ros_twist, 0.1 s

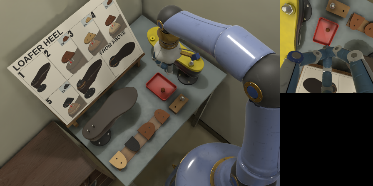R 473 -137 198, 0 2 -100, 16 99 2, 0, tips 0 -6 142, 8 0 143, -4 4 142. Base. Camera 206 227 1008, 30 -26 -92, -74 -68 -5

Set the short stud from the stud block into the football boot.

twist: {linear: {x: 0.105, y: -0.056, z: 0.027}, angular: {x: 0.10, y: -0.01, z: 0.40}}
gripper: {position: 0.000}
thumb: {thumb_x: 0.000, thumb_y: 0.000, thumb_z: 0.000}
index: {index_x: 0.000, index_y: 0.001, index_z: -0.009}
middle: {middle_x: 0.000, middle_y: 0.000, middle_z: 0.000}
cmd_vel: {linear: {x: 0.000, y: 0.000}, angular: {z: 0.00}}
